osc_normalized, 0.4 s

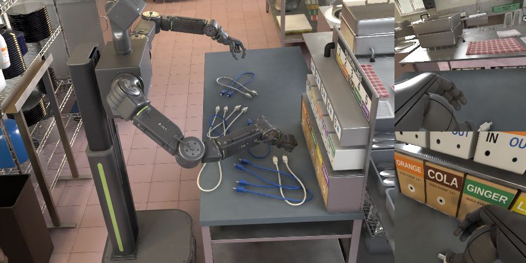R 652 -122 80, -4 49 -87, 100 7 -1, 25, tips 13 21 104, 20 59 105, 5 58 105, -8 34 55, -18 33 50. L 514 479 201, 24 -43 -87, -88 -48 0, 24, tips 13 -21 104, 20 -58 105, 5 -58 105, -8 -34 55, -18 -33 50. Base. Camera 428 -1631 1178, -6 83 -55, 100 2 -9

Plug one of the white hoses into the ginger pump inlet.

[0.006, 0.004, -0.001, 0.000, 0.000, 0.000, 0.34, -0.002, -0.057, 0.017, 0.005, 0.022, 0.009, 0.000, 0.028, 0.011, -0.003, 0.000, 0.011, 0.003, 0.000, 0.009, -0.007, 0.013, 0.002, -0.009, -0.001, 0.003, 0.33, -0.002, 0.061, 0.015, 0.005, -0.028, 0.009, 0.000, -0.029, 0.011, -0.003, 0.000, 0.009, 0.002, 0.000, 0.009, 0.000, 0.000, 0.000]
